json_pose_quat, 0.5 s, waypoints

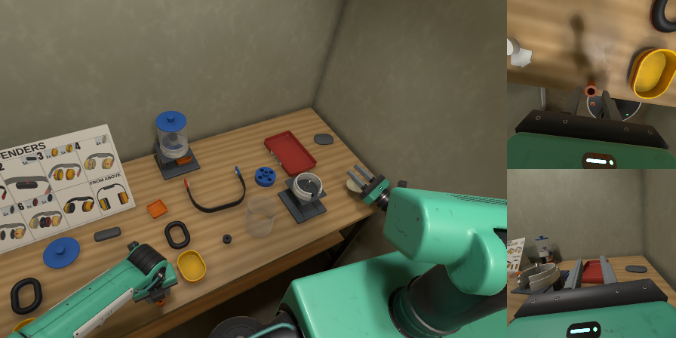R 570 -332 143, 88 45 18, 45 -89 0, 33. L 341 386 64, -1 0 -100, 19 -98 0, 40. Base. Camera 10 311 995, 58 -26 -77, -29 -95 10
{"right": {"position": [0.570, -0.332, 0.143], "rotation": [0.178, -0.623, -0.150, -0.747], "gripper": 0.033}, "left": {"position": [0.341, 0.386, 0.064], "rotation": [0.001, 0.996, 0.095, -0.003], "gripper": 0.040}, "base": [0.000, 0.000, 0.000]}

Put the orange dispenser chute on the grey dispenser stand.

{"left": {"position": [0.341, 0.385, 0.044], "rotation": [0.001, 0.996, 0.095, -0.002]}}
